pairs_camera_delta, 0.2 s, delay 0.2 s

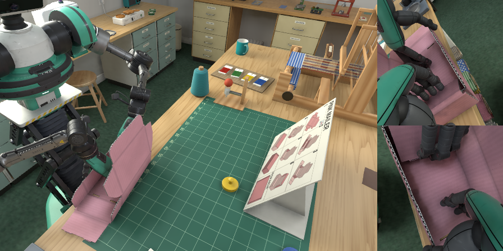R -322 180 846, -48 73 48, 85 26 45, 79, tips 18 17 126, 21 106 124, 1 117 123, -12 107 121, -28 103 103. L -234 92 959, -2 76 65, 37 -60 71, 55, tips 15 -14 124, 22 -83 125, 4 -83 125, -12 -81 122, -28 -83 109. Base. Camera 1615, 3 -77 -64

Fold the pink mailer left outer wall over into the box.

R: position x=-5 y=+6 z=+5 rotation rx=+0.2 ry=-2.1 rz=+1.9 grip=-3 thumb thumb_x=-1 thumb_y=+1 thumb_z=+0 index index_x=+0 index_y=+0 index_z=+0 middle middle_x=+2 middle_y=-1 middle_z=+1 ring ring_x=+0 ring_y=+0 ring_z=+0 little little_x=+0 little_y=+1 little_z=-1 | L: position x=+1 y=+2 z=+3 rotation rx=+0.0 ry=-0.8 rz=-0.6 grip=-6 thumb thumb_x=+0 thumb_y=-7 thumb_z=+0 index index_x=-1 index_y=+1 index_z=+0 middle middle_x=+0 middle_y=-1 middle_z=+0 ring ring_x=+0 ring_y=+4 ring_z=+0 little little_x=+1 little_y=+8 little_z=+0
